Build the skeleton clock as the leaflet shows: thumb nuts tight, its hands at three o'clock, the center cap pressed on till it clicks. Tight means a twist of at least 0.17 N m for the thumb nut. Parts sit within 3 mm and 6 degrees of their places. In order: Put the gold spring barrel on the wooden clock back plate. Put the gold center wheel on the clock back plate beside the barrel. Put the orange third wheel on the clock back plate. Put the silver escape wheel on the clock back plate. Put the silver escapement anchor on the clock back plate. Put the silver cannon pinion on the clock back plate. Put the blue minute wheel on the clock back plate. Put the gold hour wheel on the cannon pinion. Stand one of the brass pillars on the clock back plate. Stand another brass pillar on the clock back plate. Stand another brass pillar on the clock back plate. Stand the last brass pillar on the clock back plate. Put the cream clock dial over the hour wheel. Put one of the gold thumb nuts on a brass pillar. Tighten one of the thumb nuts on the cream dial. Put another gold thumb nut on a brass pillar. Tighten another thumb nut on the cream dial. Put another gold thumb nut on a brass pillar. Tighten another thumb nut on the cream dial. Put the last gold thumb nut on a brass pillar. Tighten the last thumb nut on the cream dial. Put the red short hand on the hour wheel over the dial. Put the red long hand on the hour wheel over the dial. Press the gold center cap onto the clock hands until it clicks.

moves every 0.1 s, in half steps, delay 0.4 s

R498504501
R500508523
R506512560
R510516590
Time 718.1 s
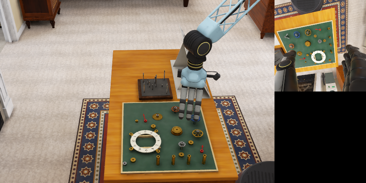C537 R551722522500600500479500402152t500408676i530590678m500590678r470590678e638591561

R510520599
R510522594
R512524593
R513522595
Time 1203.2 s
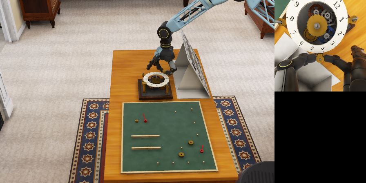C537 R535779661500600499434501575018t500477657i530604673m500519659r470604672e613638624

hold
Ri500496502
Ri500496502
hold
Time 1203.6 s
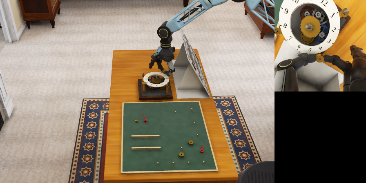C537 R535779661500600499445500583018t500477657i530599674m500519659r470595676e612638623

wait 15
Rt500507497m500488495
Rt500501500m500498500
Rt500499500m500500501
Rm500500499
Rt500499499m500500499
Rt500499499m500500499
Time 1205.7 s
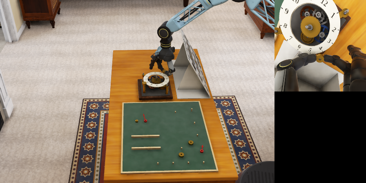C537 R535779661500600499445500583020t500477658i530595676m500520660r470594676e612638623

Rt500495500m500503499
Rt500495500i500514492m500505499r500514493
Rt500497500i500517491m500505499r500520489
Ri500517490m500503500r500520488
R498504501500488500500t500501501i500516489m500501501r500516489
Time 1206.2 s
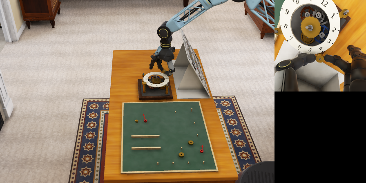C537 R535779661500600499445500583024t500474657i530595676m500522660r470594676e612638623

R498504501500464500500i500511491r500511491
R498504501500442500500t500501500i500509492r500507494
R499504503500434500500i500505496m500499500r500503497
R498504501500444500500i500505496r500503497
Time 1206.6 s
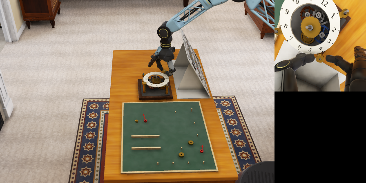C537 R535779661500600500443500582031t500472657i530615665m500526659r470617663e612638623

R498504501500470500500i500505496
hold
Rr500503497
Rt500502500m500497500r500505495
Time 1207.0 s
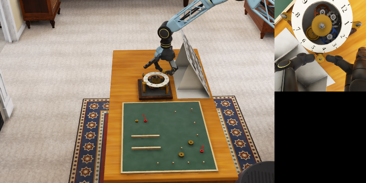C537 R535779661500600500415500553030t500472658i530623659m500526660r470620661e615638627

Rt500504500m500495500r500506495
Rt500504500m500495500
Rt500504500m500495500
Rt500503500m500499500
Rt500500499m500497498
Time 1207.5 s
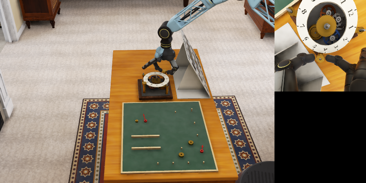C537 R535779661500600500413500550026t500474658i530625657m500523660r470619662e615638627

Rt500504497i500496504m500489494r500497502
Rt500509495i500493506m500482490r500493505
R498504501500504500500t500511494i500493506m500480489r500491507
R497502499500516500500t500512495i500492506m500480490r500493505
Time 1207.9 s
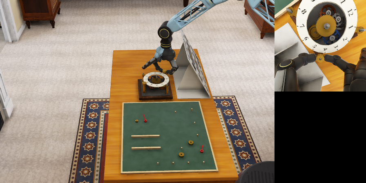C537 R535779661500600500413500550021t500476658i530625657m500521660r470624658e615638627

R497502499500526500500i500492506r500497502
R497502499500530500500i500492506r500499500
R497502499500530500500i500492505r500501499
R497502499500530500500t500511494i500492505e505484490
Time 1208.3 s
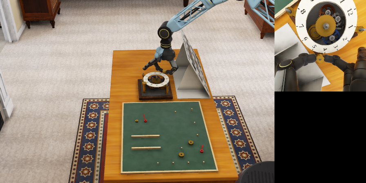C537 R535779661500600500415500553018t500478657i530617664m500519659r470610669e615638627

R497502499500532500500e505484490
R498502501502532499500i500493504r500505497e503484489
R498502501502526499500e502482487
hold
